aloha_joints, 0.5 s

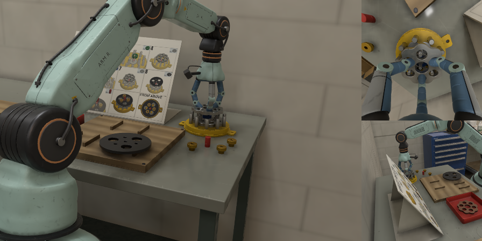R joints 37 36 62 7 74 -43, 483 -361 76, 0 0 -100, 100 9 0, 34, tips 0 -25 145, 21 13 146, -22 13 146. Torso joints 154. Base. Camera -703 -244 409, 95 -3 -31, -1 -100 6
[0.648, 0.622, 1.073, 0.123, 1.289, -0.758, 0.24, 0.000, -0.025, 0.145, 0.021, 0.013, 0.146, -0.022, 0.013, 0.146, 0.154, 0.000, 0.000, 0.000]

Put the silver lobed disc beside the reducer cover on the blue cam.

[0.648, 0.620, 1.088, 0.124, 1.276, -0.759, 0.14, 0.000, -0.004, 0.135, -0.005, -0.003, 0.129, 0.006, -0.003, 0.129, 0.154, 0.000, 0.000, 0.000]
